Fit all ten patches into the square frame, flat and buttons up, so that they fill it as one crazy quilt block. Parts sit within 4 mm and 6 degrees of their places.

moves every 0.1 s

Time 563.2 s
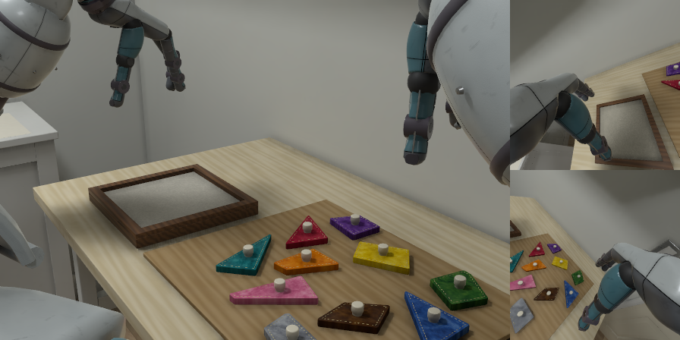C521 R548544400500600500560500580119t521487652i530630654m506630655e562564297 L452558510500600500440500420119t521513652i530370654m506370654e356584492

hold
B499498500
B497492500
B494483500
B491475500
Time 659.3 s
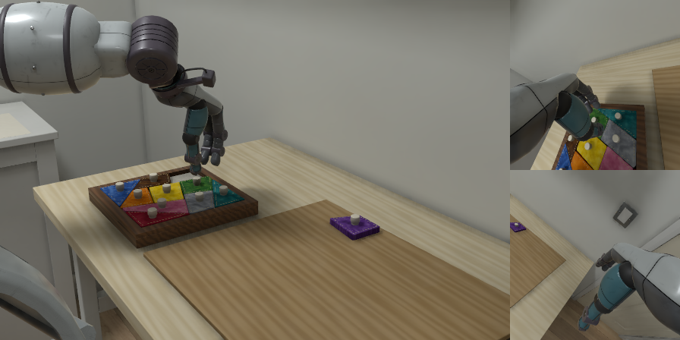C521 R575544360500600500573500569119t521487652i530630654m506630655e568552246 L474593515499600500462500408034t521470653i534415655m509415654e349535473

L562500469500525499500e539500507
Re500500500 L562501470500525499500e540501505
L562503471500525499500e542504505
Re498494496 L562499472500525499500e544502503
L561502471499525499500e547506502
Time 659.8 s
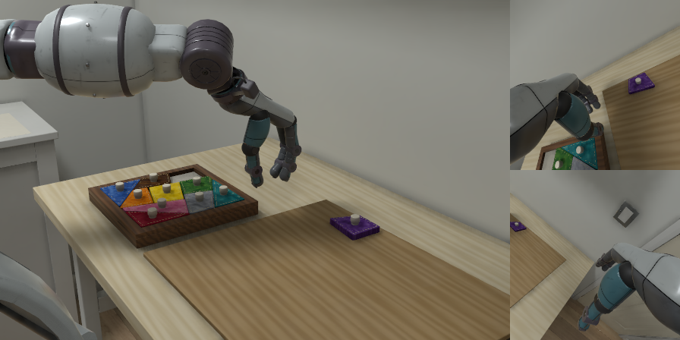C521 R575544360500600500573500569119t521487652i530630654m506630655e568553247 L508594498499600500423499436034t521469653i534415655m509415654e370535476

L563498471500526498500e547502499
Re499499499 L560503470500525499500e549506498
L556503474500523499500e546508496
L549508478499520499500e544515496
L538511484499515499500e533512495
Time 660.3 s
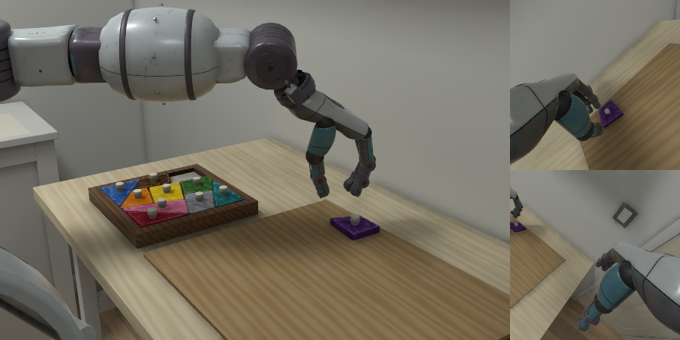C521 R575544359500600500573500569119t521487652i530630654m506630655e568552246 L536595485499600500404499471034t521469653i534415655m509415654e394538474

L526515488500510499500
L513510494500505499500
L504509498500502499500
hold
hold
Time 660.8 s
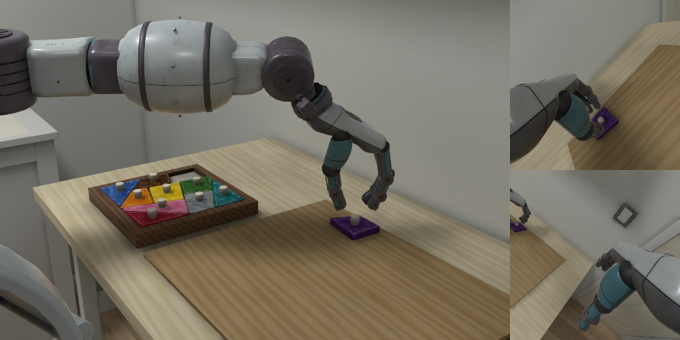C521 R575544360500600500573500569119t521487652i530630654m506630655e567551245 L541599483500600500403500477034t521469653i534415655m509415654e401542473

hold
hold
L500504500t500496500i500505500m500503500
L501508500t500494500i500507500m500505500
L502513500
L502515500t500495500i500507500m500505500
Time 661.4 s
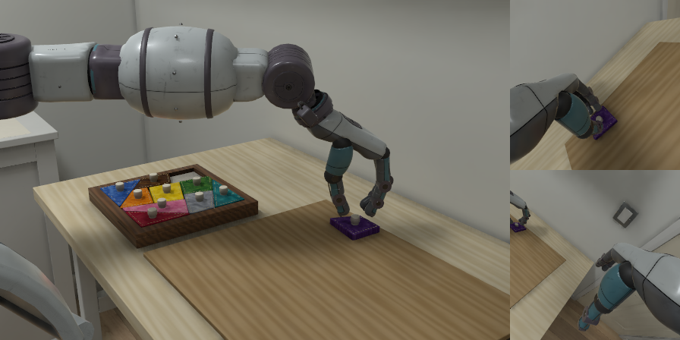C521 R575544360500600500573500569119t521487652i530630654m506630655e567551245 L541603483500600500403500477023t521464653i534421655m509420654e401543473

L501514500t500496500i500507500m500505500
L500510500t500496500i500507499m500505500
Lt500495500i500507499m500505500
Lt500495500i500506500m500505500
L500500500t500495500m500505500
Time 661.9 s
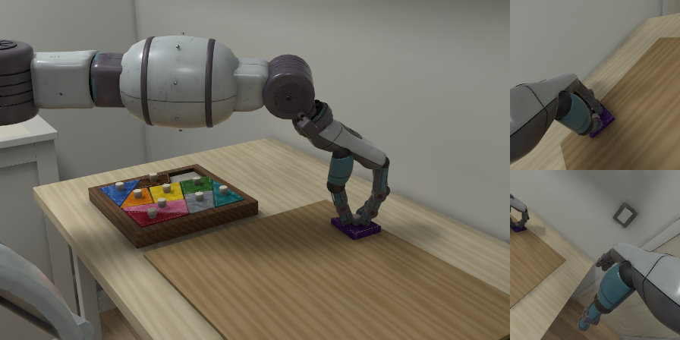C521 R575544360500600500573500569119t521487652i530630654m506630655e567551245 L541606483500600500403500477008t522457654i534431655m509427655e401546473

Lt500495500i499505500m500505500
Lt500497499i499502499m500501499
Lt500495498i499502499m500501499
hold
Lt500493498i499504499m500504499
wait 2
L500493500
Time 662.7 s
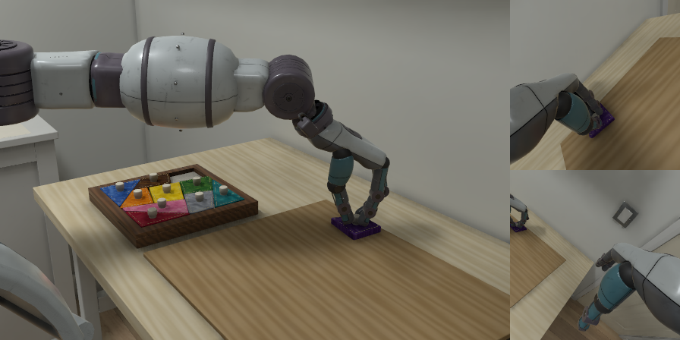C521 R575544360500600500573500569119t521487652i530630654m506630655e568551245 L541606483500600500403500477005t521456653i534433655m509428655e401546473

L499484501e498488500
L493473504500497500500
L484467509500491500500
L470468519500483500500
L457476528500476500500e462478504
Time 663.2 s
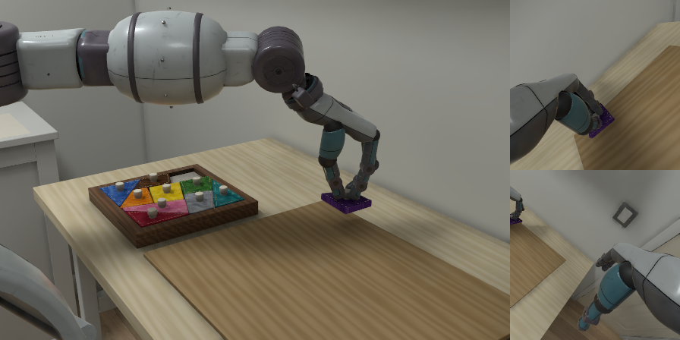C521 R576544360500600501573500569119t521487652i530630654m506630655e568552246 L537595485501600500405501469005t521456653i534433655m510428655e395538474

L448487535500471500500
L445493539500468500500
L443498540500468501500e463493502
Re501502502 L443499540500468501500e465491500
L443501538500468501500e467493499
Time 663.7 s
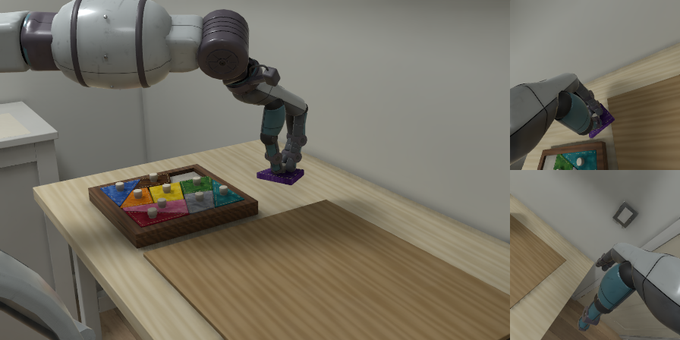C521 R575544360500600501573500569119t521487652i530630654m506630655e568553246 L508590505501600500437501422005t521456653i534433655m510428655e375532475

L443500536500468501500e473496499
L442502535500467501500e476498498
L443501536500468501500e479498499
L446501537500469502500e482497498
L449503535500471502500e486499498
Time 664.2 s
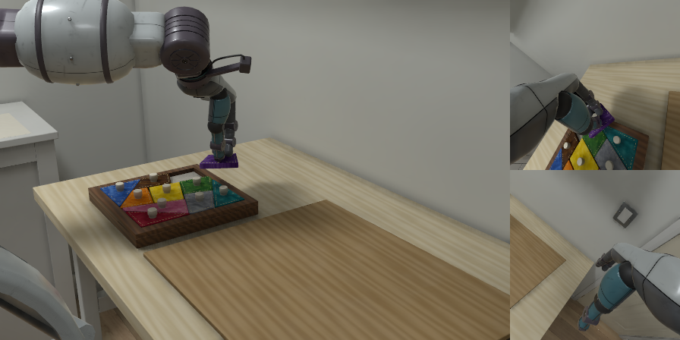C521 R575544360500600501573500569119t521487652i530630654m506630655e568552246 L482590522502600500483500402005t521456653i534433655m510428655e361531475

L457504530500475502500e490501499
L466507524500480501500e494503500
L478512516500487501500
L488514509500493501500
L496511504500497502500
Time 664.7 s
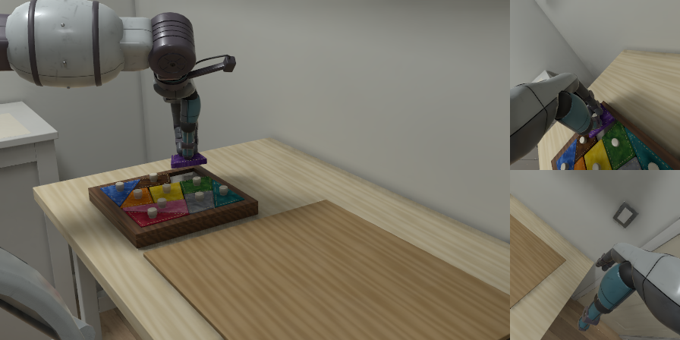C521 R575544360500600501573500569119t521487652i530630654m506630655e568552246 L464593535501600500518500402005t521456653i534433655m510428655e357533474

L499506501
hold
hold
hold
L501503500502495504500t501494499i500502499m499504498
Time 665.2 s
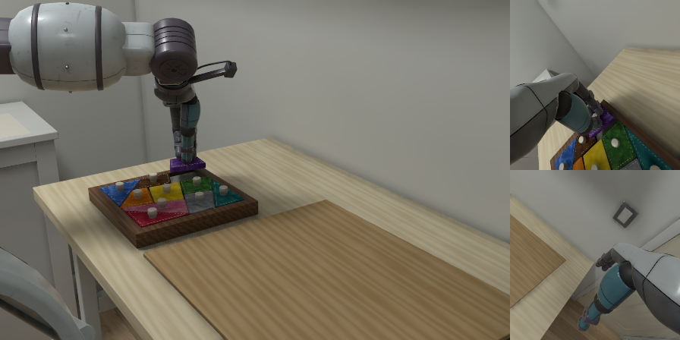C521 R575544360500600501573500569119t521487652i530630654m506630655e568552246 L464596535500600500519500402005t521456653i534433655m510428655e358534475

L501507499504491508500
L504510498504492510500
L505510498504497509500
L504508499502500506500
L501506499501500503500
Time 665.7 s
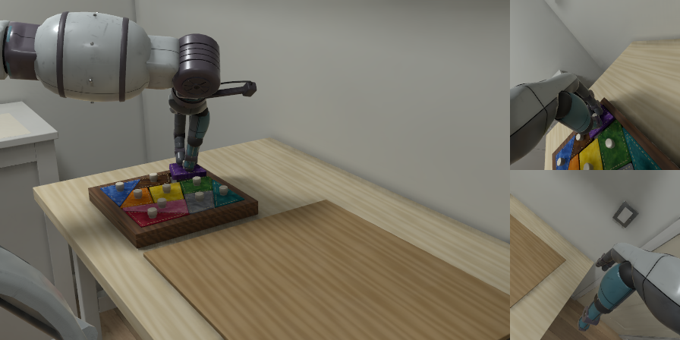C521 R576544360500600500573500569119t521487652i530630654m506630655e568552246 L464600535487599505527509404005t522456654i534433655m509429655e368534475

L502503499e505498500
L503502498e504498500
L502500499500500498500e500498500
L499503500499500496500
L497503502497500493500
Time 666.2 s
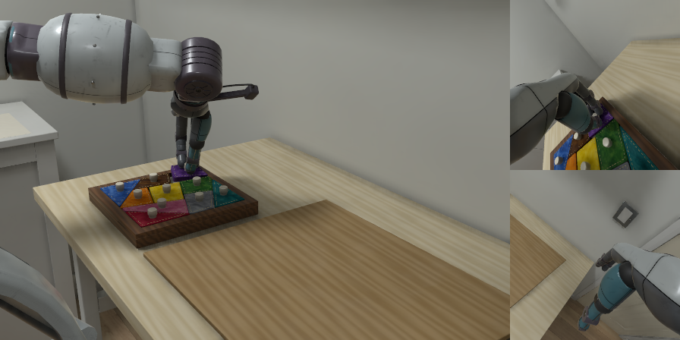C521 R575544360500600500573500569119t521487652i530630654m506630655e568552246 L465601534488599506528509404004t522455654i534433655m509428655e368533475

L496505502496500492500
L496504502497500492500
L496503501498500493500
L497503501
L498503501
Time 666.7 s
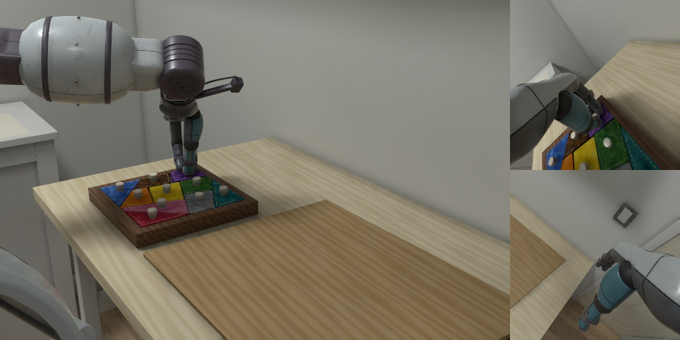C521 R575544360500600501573500569119t521487652i530630654m506630655e568552246 L464603535500600501528501404004t522455654i534433655m509428655e361536475

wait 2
L500502501t500497499i500501500m500502499
Lt500501500i500501500m500501500
Li500499500m500499500
hold
Lt500501500i500498500m500498500
L500500500i500498500m500498500
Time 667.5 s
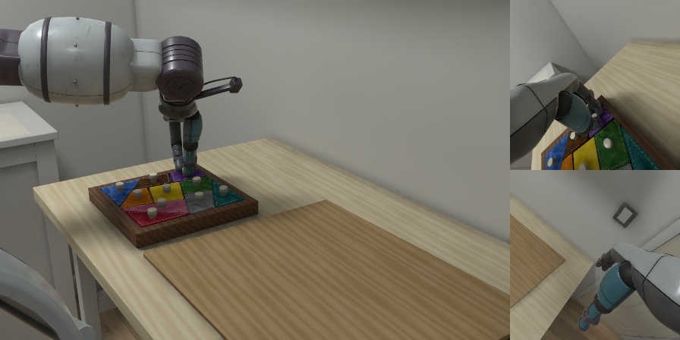C521 R575544359500600501573500569119t521487652i530630654m506630655e568552246 L464603535500600501528500404007t521457654i534432655m509427655e361536475

L500495501t500506500i500493500m500494500
L500488500t500509500i500488500m500491500
L500477498t500510500i500487500m500490500
L499469494t500510500i500487500m500490500e497486498
L495462489t500510500i499489500m500490500e492481496
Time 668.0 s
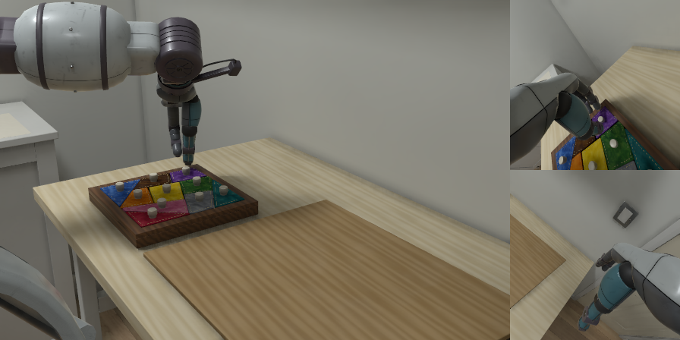C521 R575544360500600500573500569119t521487652i530630654m506630655e568552246 L463593534500600501528501404034t521469654i534416655m509414655e360533475

L492458485t500510500i499489500m500489500e488479495
L490458483499500500500t500510500i500490500m500489500
L491460485i500493500m500494500
L492467487m500498500
L495473489
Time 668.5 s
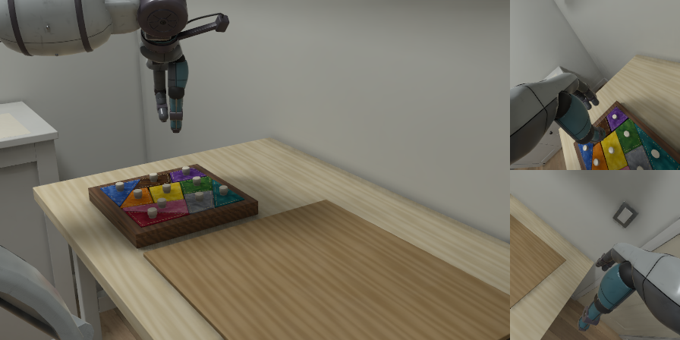C521 R575544359500600501573500569119t521487652i530630654m506630655e568552246 L459574526501600500528500404056t521480654i534404655m509403655e354525473

L496480492
L497484494e499492498
L498492496e498493498
L499496498
hold
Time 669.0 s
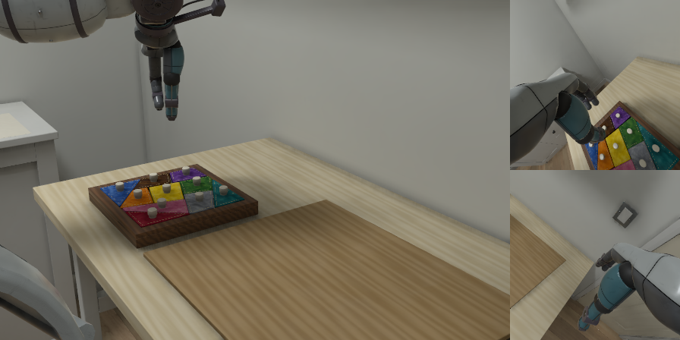C521 R575544360500600501573500569119t521487652i530630654m506630655e568552246 L458568524500600500528500404056t521480654i534404655m509403655e353522472

hold
hold
hold
hold
hold
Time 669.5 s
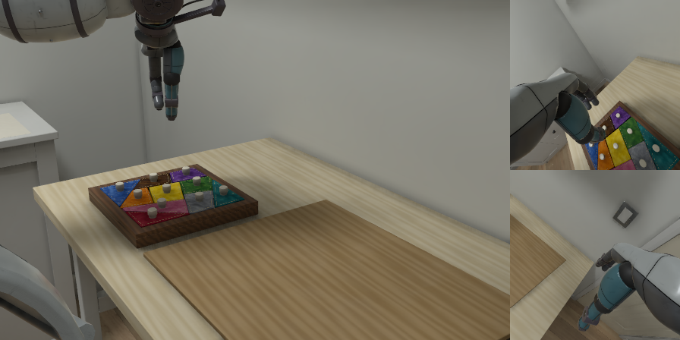C521 R575544360500600500573500569119t521487652i530630654m506630655e568552246 L458568524500600500528500404056t521480654i534404655m509403655e353522472

hold
hold
hold
hold
hold
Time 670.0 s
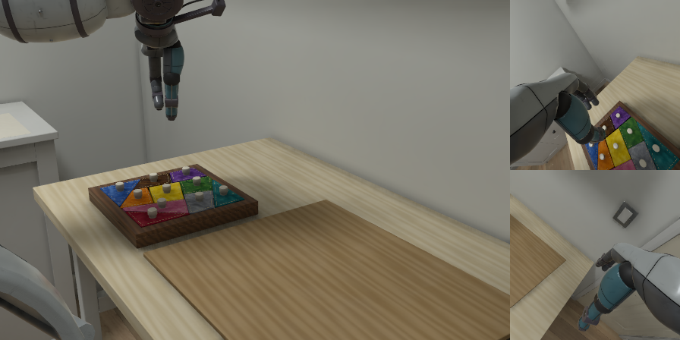C521 R575544360500600500573500569119t521487652i530630654m506630655e568552246 L458568524500600500528500404056t521480654i534404655m509403655e353522472

done
